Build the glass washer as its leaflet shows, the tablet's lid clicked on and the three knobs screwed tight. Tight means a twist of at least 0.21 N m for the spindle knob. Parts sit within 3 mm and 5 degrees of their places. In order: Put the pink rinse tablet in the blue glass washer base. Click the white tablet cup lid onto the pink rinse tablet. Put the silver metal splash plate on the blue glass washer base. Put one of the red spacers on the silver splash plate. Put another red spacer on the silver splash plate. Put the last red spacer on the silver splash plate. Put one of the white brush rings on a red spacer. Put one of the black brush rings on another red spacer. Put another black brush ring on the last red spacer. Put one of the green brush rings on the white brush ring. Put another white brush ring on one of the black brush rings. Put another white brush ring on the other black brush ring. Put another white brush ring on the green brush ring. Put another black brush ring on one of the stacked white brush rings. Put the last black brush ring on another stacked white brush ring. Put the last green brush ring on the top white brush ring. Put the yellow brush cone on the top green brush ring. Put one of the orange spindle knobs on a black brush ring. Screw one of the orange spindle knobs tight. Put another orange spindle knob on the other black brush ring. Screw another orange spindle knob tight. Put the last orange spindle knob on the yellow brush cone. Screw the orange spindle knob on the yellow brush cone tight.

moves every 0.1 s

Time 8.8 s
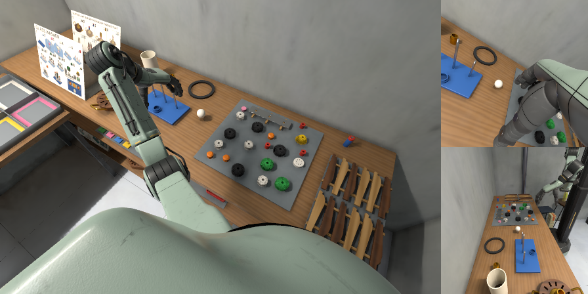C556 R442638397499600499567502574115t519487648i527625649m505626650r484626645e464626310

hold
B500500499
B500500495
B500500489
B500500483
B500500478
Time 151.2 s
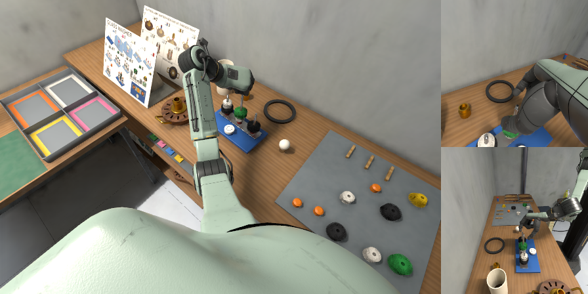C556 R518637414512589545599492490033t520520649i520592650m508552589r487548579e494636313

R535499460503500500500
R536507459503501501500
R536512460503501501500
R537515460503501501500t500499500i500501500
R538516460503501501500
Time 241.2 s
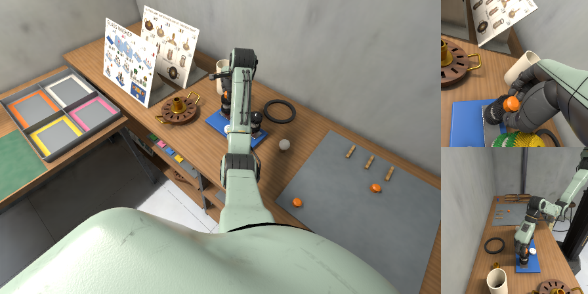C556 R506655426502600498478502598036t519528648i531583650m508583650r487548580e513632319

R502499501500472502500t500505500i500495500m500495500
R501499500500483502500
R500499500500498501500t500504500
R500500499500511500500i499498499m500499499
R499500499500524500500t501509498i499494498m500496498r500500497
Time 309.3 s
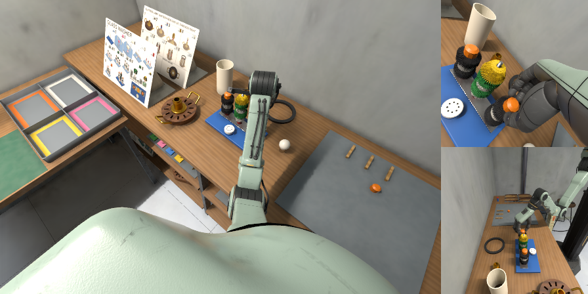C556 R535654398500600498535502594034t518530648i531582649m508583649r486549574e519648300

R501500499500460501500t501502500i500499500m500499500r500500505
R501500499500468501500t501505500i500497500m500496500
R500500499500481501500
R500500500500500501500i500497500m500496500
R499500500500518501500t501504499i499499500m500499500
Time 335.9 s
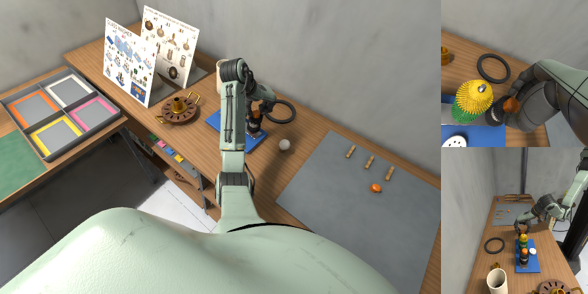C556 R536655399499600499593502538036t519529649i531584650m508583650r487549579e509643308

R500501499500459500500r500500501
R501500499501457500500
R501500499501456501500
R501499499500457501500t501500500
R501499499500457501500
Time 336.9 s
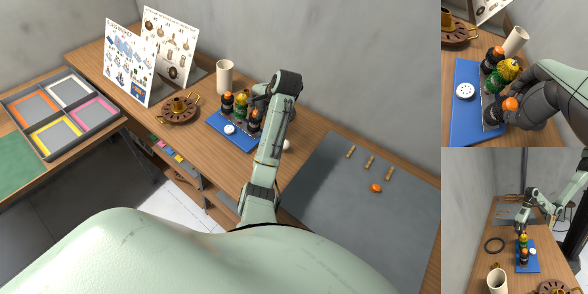C556 R535655398501600499487501599028t520532649i531579650m508579650r487549580e525646301

R499500500500531501500t501516496i499492498m499493497r500500496
R499500500500540500500t502519495i499491498m499491497
R499500500500543499500r500500496
R498500501500544499500i499491498r500500497
R498500501500544499500t503514496i499493498m500494498r500500497
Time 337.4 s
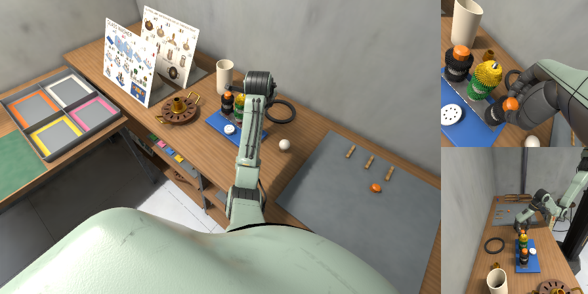C556 R535655398499600499556502583023t518535648i531577650m507576649r487549574e515648301

R499500501500543499500t503511497i499494498m500496499r500501497
R499500501500543499500t503508499i499496499m500497500
R499500501499536499500t501504500i499498500m500499500r500500499
R499501501499525500500t500501500i500500501m500500499r500499502
R500501501500508500500t500500499i500501500
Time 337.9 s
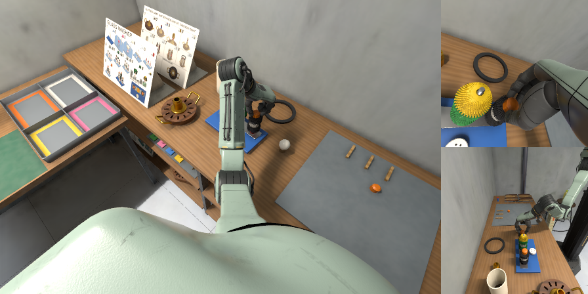C556 R536655398498600500596502528025t517534649i531578650m507577649r487549572e508640310

R500501501500492499500t501499500m500501500
R500501500500477500500i500501499m500501500
R500500500500464500500t501499500i500502500m500502500
R500500499500458500500t500496500i500504500m500504500
R501500499500457500500m500504500
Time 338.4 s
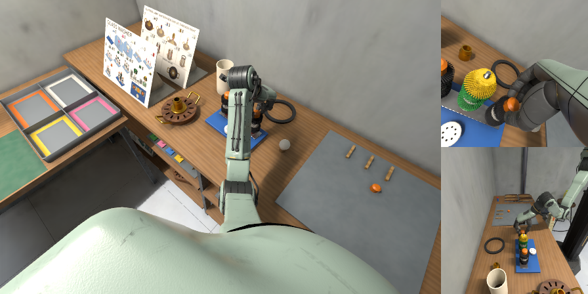C556 R535655399500600498572501570030t518531648i531580650m507580649r487548573e512646303

R501500499500457501500t500498500
R501499499501457501500t501500500i500502500r500500503
R501500500501457501500t501500500r500500505
R501500500500460501500t502503500i499497500m501499501r500500506
R501499500500470501500t501505500i499495500m501497501
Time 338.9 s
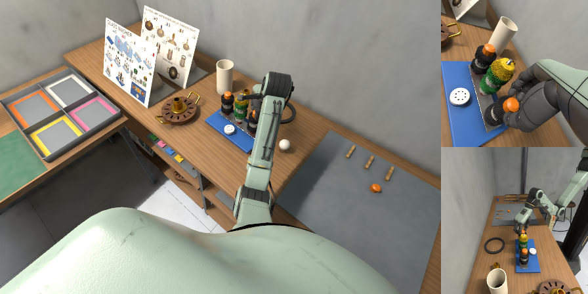C556 R535655398501600498498502600034t519529648i531583650m508583649r487548578e523647300

R501499500500483501500m501496500
R501499499500501501500t500501500i500499500m500499500
R500500499500517501500t501510498i500496499m500496498r500500498
R499500500500531500500t502519495i499491497m499492497r500500496
R499500500500540500500t503523493i499489497m499490496
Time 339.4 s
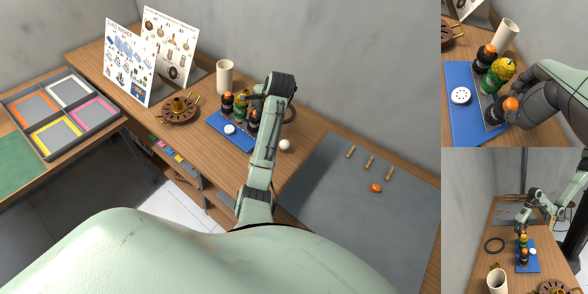C556 R535655398500600498502502600025t519534648i531579650m508579649r487548579e522648300

R499500501500543500500t503520494m499492497r500500496
R500500501500543499500i498489497m500492497r500500497
R500500501500543499500t503517495i498490497m500493498r500500497
R500500502500543499500t503516496i498491498r500501497
R500500502499543499500t503513497i499493499m500495499
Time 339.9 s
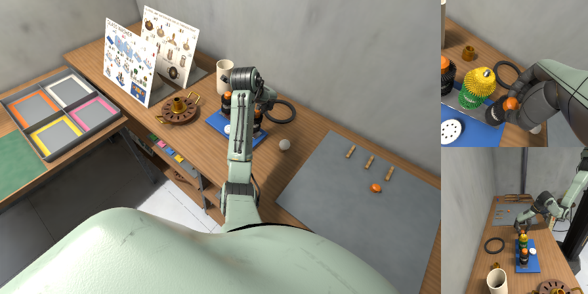C556 R535655398498600499575502567023t518535648i531578649m508577649r487549573e512646304

R500500502499536499500t501506498i500497499m500498499r500500499
R500501502499525499500t500501500i500501500m500500499r500499502
R500501501500508499500t501500500m500501500
R500500500500492500500t502500500i500502500m500501500
R501500500500476500500t502500500i500502500m500501500
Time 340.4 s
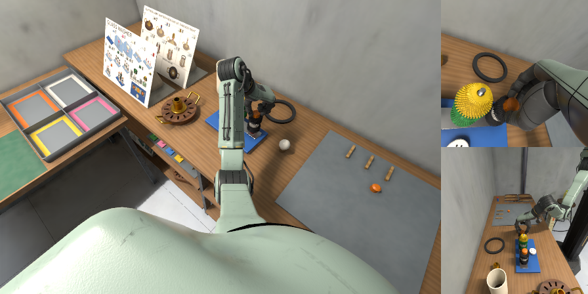C556 R535655399499600500595502532026t518533648i531579650m508579649r487548574e508641309

R501500500500464500500t501499500i500503500m500502500
R501501499500458500500t500498500i500503500m500503500
R501501499500457500500t499498499
R501500499500457500500m500501500
R501499499501457501500t500499500r500500502
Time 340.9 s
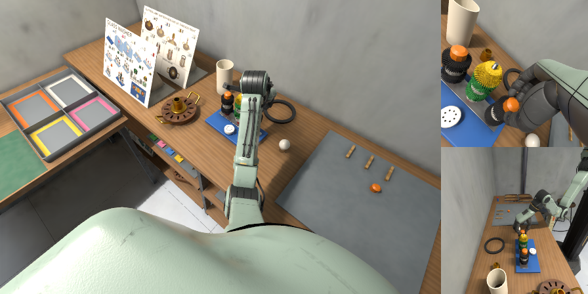C556 R535655399500600498552502585032t518531648i531582650m508582649r487548574e517648300

R501500499500457501500t501499501i500501500m500501501r500500504
R501500500500460501500t501500501i500498500m501500501r500500506
R501500500501470501500t501504501i500496501m501497501
R501500499500482501500i500496500m500495500
R500500499500500501500t501506499m500497499r500501500
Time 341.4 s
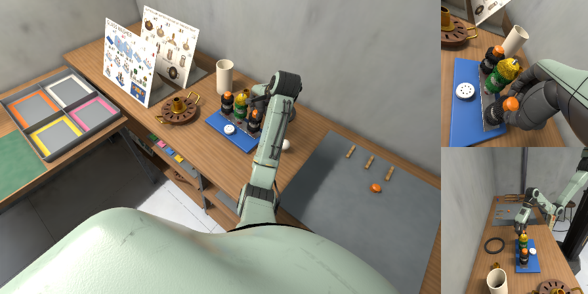C556 R535655398501600499484502599028t519532649i531579650m508580650r487548580e526647301

R499500500500517501500t501515496i499493498m499493498r500500497
R499500500500531501500t501511497i499495498m500496498r500500496
R499499500500539500500t502511498i499495499m500495499
R499499501500543499500i499495499r500500497
R499499501500544499500t503512497i499494499m500495498r500500497
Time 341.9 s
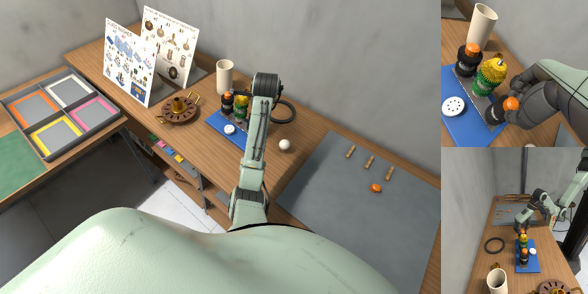C556 R535655398499600498541502591024t518534649i531578650m508578649r487548576e518649300

R498499501500543499500t503510498i499496499m500496499r500500497
R499499501500543499500t502507498i499497499m500498499r500501497
R499499502500544499500t502505499i500498500r500501497
R499499502500536499500t501502500i500499500m500499500r500500499
R499498501499525499500t500501500i501500500m500499500r500499502
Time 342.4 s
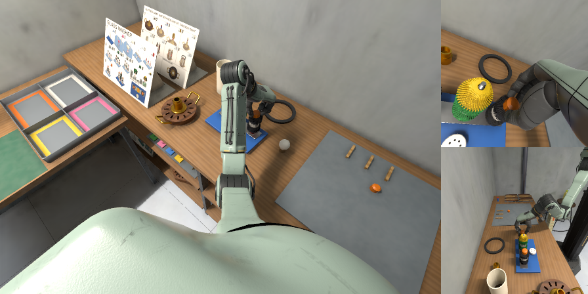C556 R535655398498600500592502540025t518534649i531578650m508578649r487549571e509642309

R500499501499509500500t501500500i500501500m500500499
R500500501500492500500t501500500i500501500m500500499
R500500499500476500500t501499500i499502500m500501500
R501500499500464500500t500498500i500503500m500502500
R501500499500458500500t500495500i500504500m500504500
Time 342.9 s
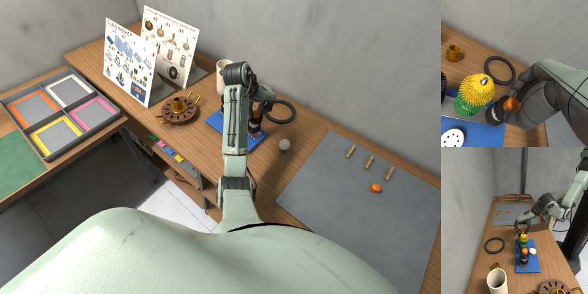C556 R535655399499600498582502557029t519532649i531580650m508580650r487548574e511645305

R501500499501457500500t500497500m500504500
R501500499501457500500t500498500m500502500r500500502
R501499500500457501500t501499500r500500504
R501500500500457501500r500500505
R501500500501460501500t501504500i500497500m500498500r500500504
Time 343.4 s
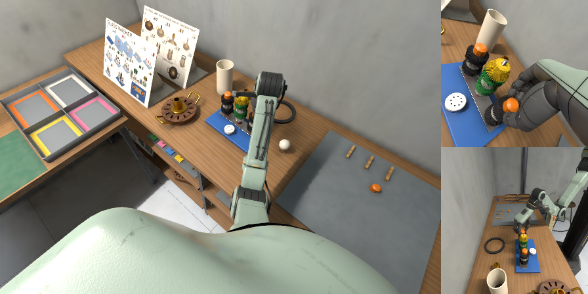C556 R535655398501600498513502599036t519529649i531583650m508584649r487548577e521648300

R501500500500470501500t500506500i500495500m500496501
R501499499500483501500i500495500
R500499499500500501500t500501500i500499500m499500500
R499500500500517501500t500507498i499498499m500498498r500500499
R499500500500531501500i499497499r500500496
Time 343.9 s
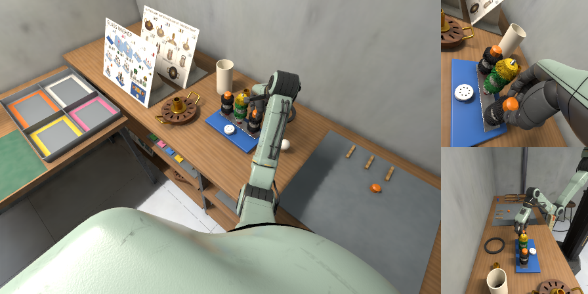C556 R535655398500600499496501600028t519533649i531579650m508581650r487548579e524647300

R499500500500540500500t501509498i499496499m500497499
R499500501500543499500t503513497i499494499m500496499r500500496
R499500501500543499500t504517495i499492498m500494498r500500497
R499500501500543499500t504516496i499493498r500500497
R500500501500544499500i499492498m500494498r500501497
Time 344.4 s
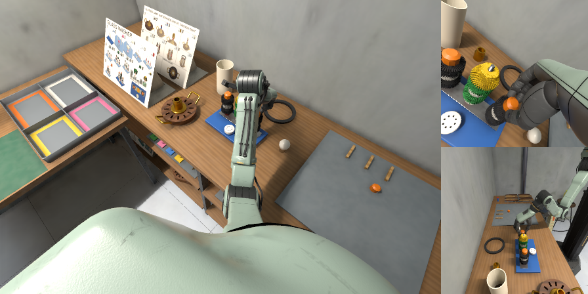C556 R535655398499600499562502578023t517536648i531578650m508579649r487548574e513647302

R500500501499544499500t504513497i499493498m499495499r500501497
R499500501499536499500t502506499i499497500m500498500r500500499
R499500501500526499500t501500500i500501500m500501500r500499502
R500500501500515500500t502499500
Ri500502500m500500499
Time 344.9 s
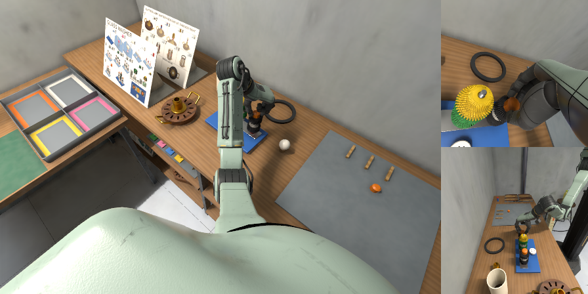C556 R535655399499600500597501525026t515535648i531578650m508580649r487548572e508640311

Rt501499500m500500499
Rt501498500i500502500m500502500
Rt501497500i500503500m500503500
hold
R500500499500496500500t501497500i500502500r500500503
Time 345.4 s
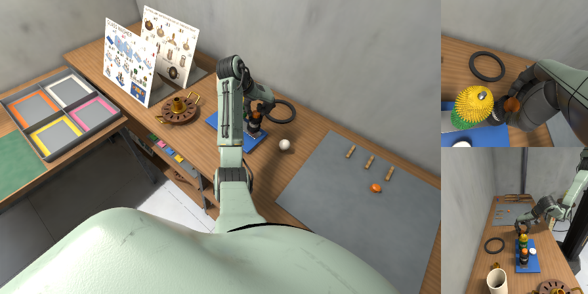C556 R535655399499600500597502524033t517531648i531582650m508583649r487548573e508640311

R501500499499489500500t502498500i500502500m500500501r500500505
R502500499499479500500m500500501r500500505
R501499499500467500500
R501499499501459500500r500500502
R501500499501457500500
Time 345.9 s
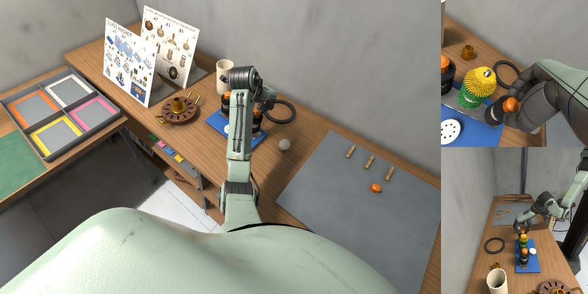C556 R535655398500600498569501572035t519529648i531584650m508583650r487548579e512646304

R501500499500457501500
R501500500500457501500
R501500500501457501500
R500500500501458501500i500499500m500499500
R500500500500466501500t500504500i500495500m500496500
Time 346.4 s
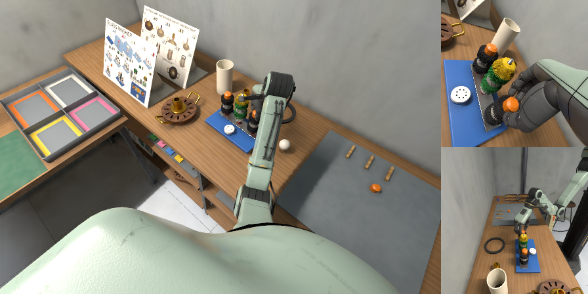C556 R535655398502600498495502600035t519529648i531583650m508583650r487548580e523648300

R500500499500478501500m500495500
R500499500500495501500i500495500
R500499500500512501500t501500500i499499500m500499500
R499500500500527501500t501509498i499495498m500496498r500501498
R499500500500538500500t502519495i498491497m499492497r500500496
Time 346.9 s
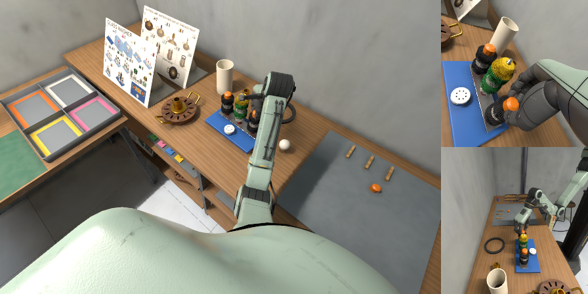C556 R535655398500600498504502600026t519533648i531579650m508579649r487548579e523648300

R499499500500543499500t503524493i498488497m499489496
R500499500500544499500r500500496
R500499500500544499500t507521494i498489497m500489496r500500497
R501499500500543499500t508517495i499491497m500490496r500500497
R501499500500543499500t509514497i499493498m500493498r500501497
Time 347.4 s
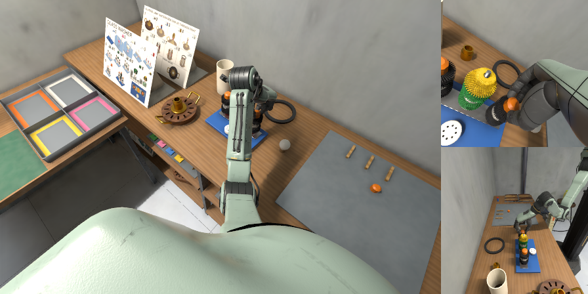C556 R535655398498600499581502558022t514536647i532576649m508578649r487548573e512646303

R500499500500539499500t505508499i499497499m500496499r500500499
R500499500500529499500t501501500i499500500m499500500r500500501
R500499500499515500500t502500500i499501500m500501500
R500499501499497500500t502500500m500502500r500500502
R500500500500480500500t502500500i499501500m500502500r500500501
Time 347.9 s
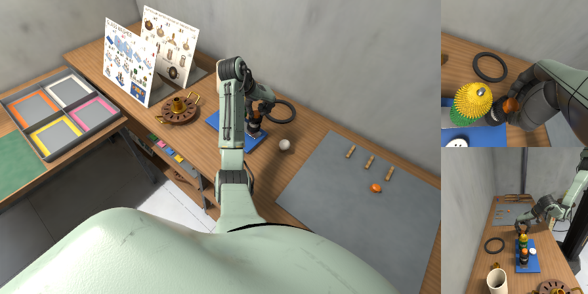C556 R536655398499600499595502530026t513534648i531578650m508579649r487549573e508641310

R500500499500466500500t502500500i500501500m500502500
R501500499500459500500t501497500i500504500m500504500
R501501499500457500500t500497499m500503500
R501501500501457501500m500501500
R501500500501457501500t502498500i500502500m500501500r500500502
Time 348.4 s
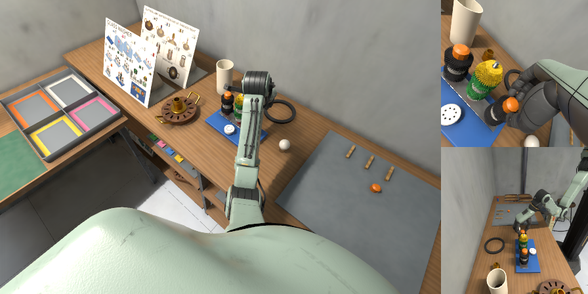C556 R535655398500600498542502591033t514531647i531582650m508583649r487549574e516648300

R501500499500456501500t504498501r500500504
R501499499500458501500t505499501i500499500m500500501r500500505
R500499500501466501500t504503501i500496500m500496500r500500504
R500500500501477501500
R500500500500495501500t501504500i500496500m500495500
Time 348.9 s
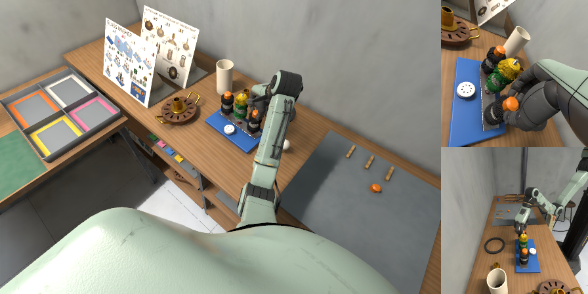C556 R535655398502600499483502599029t520532648i531580650m508580650r487549580e526647301

R500500500500512501500t500504500i500499500
R499500500500527501500t500506499i499497499m500498499r500500499
R499500499500538500500t502516496i499492498m500494497r500500496
R499500500500542499500t504525492i498487496m499489495
R499499500500543499500t506527491i498486496m499489496r500500496
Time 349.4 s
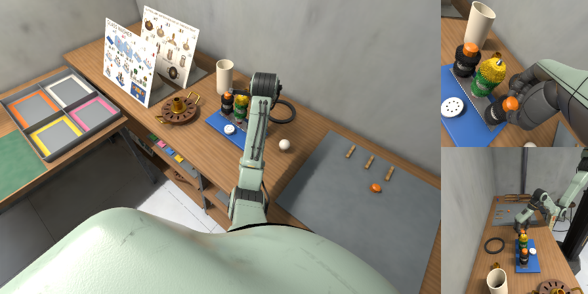C556 R535655398500600498536502593022t516536648i531578649m508576649r487549576e518649300

R499499501500544499500t508527491i497485496m499488496r500500497
R500499501500544499500t512524492i497487496r500500497
R499498501500543499500t514520494i498489497m500492497r500501497
R498497502500539499500t509510498i499494498m500497499r500500499
R497498503500530499500t502500501i500499500m500503501r500500502
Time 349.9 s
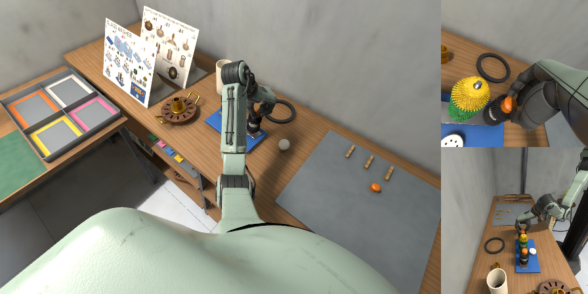C556 R536656398499600499594502534015t508540646i532577649m507571647r487549572e509643308

Rt502497501i500501500
R497498504499496500500m500504501
R499499502499480500500t504498500i500501499m500503500
R500500501500466500500t502499500i500501500m500502500
R499500500500458500500t502496500i500505500m500505500
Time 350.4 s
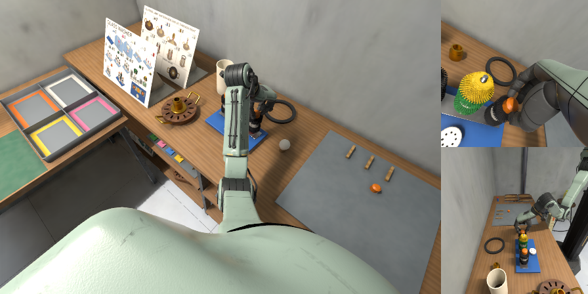C556 R535655398500600498579501561025t511534647i532579649m507577649r487549575e510644306

R500500499500456501500
R501500499501456501500i500502500m500504500
R501500500501457501500t501499500r500500501
R501501500500457501500t504498501i499500500m501502501r500500503
R501500500500459501500t508500501i499500500m501501501r500500505
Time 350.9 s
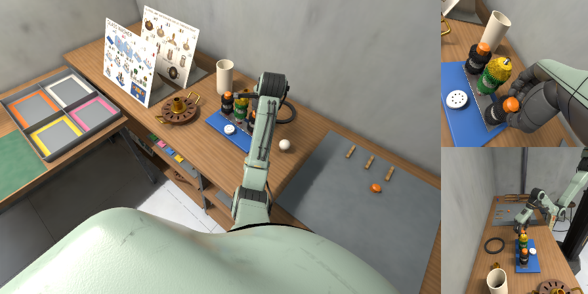C556 R535655398501600498508502600033t514530648i531582650m507582649r487549577e521648300

R501500500501467501500t507503501i499496500m501497501
R501500499500479501500
R500500499500497501500t501504500m500495500
R499500500500513501500t501504499m500498499
R499500499500528501500t502517495i499492498m500493497r500500497
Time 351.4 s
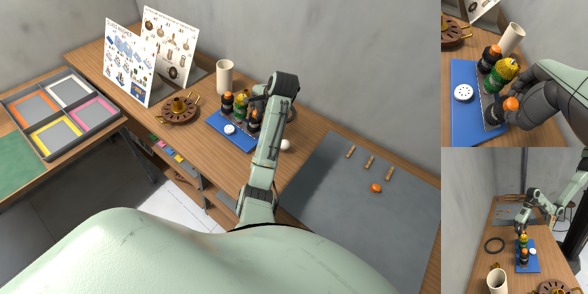C556 R535655398501600499492501600026t519533648i531579650m508579650r487549580e525647300

R499500499500539500500t503525491i498488496m500489495
R499500500500543499500t504527491i498487496m499488495r500500496
R500499500500543499500t507527491i497486496m499486495r500500497
R500498500500544499500t511528490m499485494r500500497
R501498500500544499500t514525492i497488496m500486494r500500497
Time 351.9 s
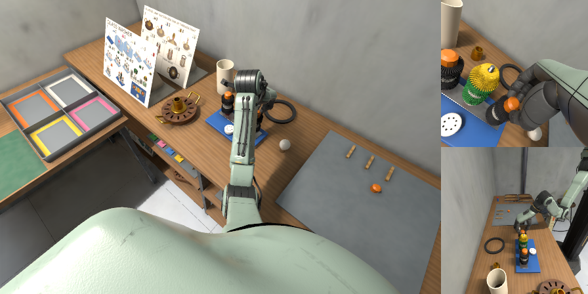C556 R535656398499600499572502570020t509538646i531576649m508578649r487549574e514648301

R501499500499544499500t516521494i497491497m499488495r500501497
R500498500499538500500t509511498i499495499m499495498r500500499
R499498501500528499500t500499500i500499500m500504502r500500502
R498498503i501499500
R498499503499495500500t501498500i500500499m501506502
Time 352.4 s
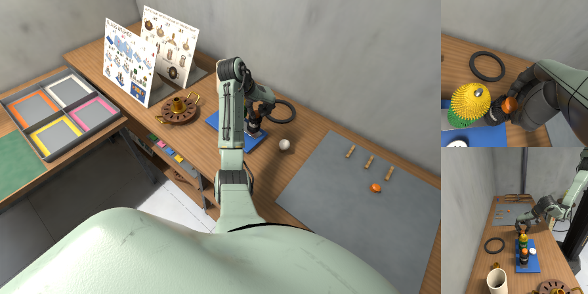C556 R536655398499600499596501528022t507537646i532578650m508578649r487549574e508641310

R499499502499478500500t502498500i500500499m500503500
R500500500500465500500i500501500m500503500
R500500499500458501500t502497500i500504500m500504500
R500500499500457501500t502497500i500504500m500503500
R500500500501457500500
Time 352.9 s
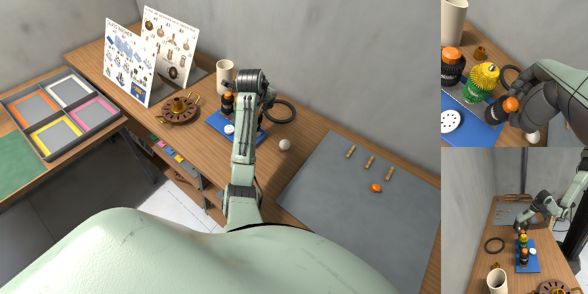C556 R535655398500600498555502583030t510533646i532582649m508583649r487549574e514647302

R501500500501457501500t505497501r500499503
R501500499500456501500t506497502i499501501r500499504
R501500499500458501500t508498502m500499501r500499505
R501500500501467501500t505503502i499497501m500496501r500500503
R501500500501479501500i500495500
